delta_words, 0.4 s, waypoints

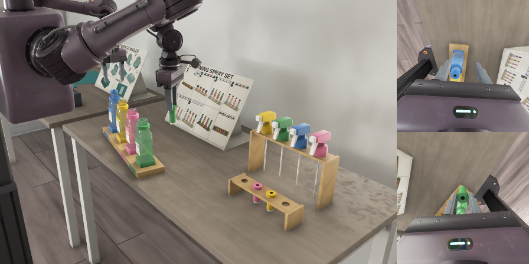R -87 414 1176, 0 100 0, -30 0 -95, 27. L -358 442 1594, 0 100 -1, 88 0 47, 58. Base. Camera 679, 0 40 92, 100 0 0

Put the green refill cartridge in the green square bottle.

R left 103 away 55 tipaway 0 close 10 L right 0 B500500500
